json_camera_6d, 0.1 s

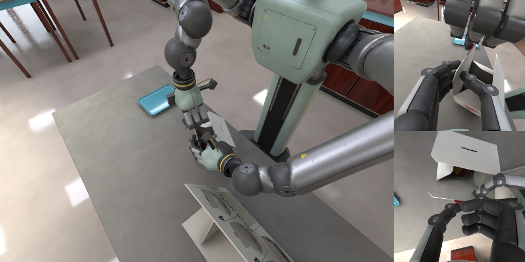R -20 -29 647, 8 67 74, 48 62 -62, 0, tips 0 1 144, 23 11 108, 0 11 108, -23 11 108. L 7 36 650, -48 -32 81, 78 -57 24, 0, tips 0 9 145, 23 -5 145, 0 -7 147, -23 -9 148. Base. Camera 1531, -4 -62 -79
{"right": {"position": [-0.020, -0.029, 0.647], "rotation": [0.872, -0.407, 0.273, 0.484, 0.622, -0.616], "gripper": 0.000, "thumb": [0.000, 0.001, 0.144], "index": [0.023, 0.011, 0.108], "middle": [0.000, 0.011, 0.108], "ring": [-0.023, 0.011, 0.108]}, "left": {"position": [0.007, 0.036, 0.650], "rotation": [-0.390, -0.753, -0.530, 0.784, -0.573, 0.238], "gripper": 0.000, "thumb": [0.000, 0.009, 0.145], "index": [0.023, -0.005, 0.145], "middle": [0.000, -0.007, 0.147], "ring": [-0.023, -0.009, 0.148]}, "base": [0.000, 0.000, 0.000]}

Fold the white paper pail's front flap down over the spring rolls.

{"right": {"position": [-0.017, -0.027, 0.651], "rotation": [0.886, -0.389, 0.252, 0.456, 0.633, -0.626], "gripper": 0.000, "thumb": [0.000, 0.001, 0.145], "index": [0.023, 0.012, 0.108], "middle": [0.000, 0.011, 0.108], "ring": [-0.023, 0.011, 0.108]}, "left": {"position": [0.007, 0.036, 0.650], "rotation": [-0.392, -0.751, -0.532, 0.782, -0.576, 0.237], "gripper": 0.000, "thumb": [0.000, 0.001, 0.141], "index": [0.023, -0.005, 0.145], "middle": [0.000, -0.002, 0.145], "ring": [-0.023, -0.002, 0.145]}, "base": [0.000, 0.000, 0.000]}
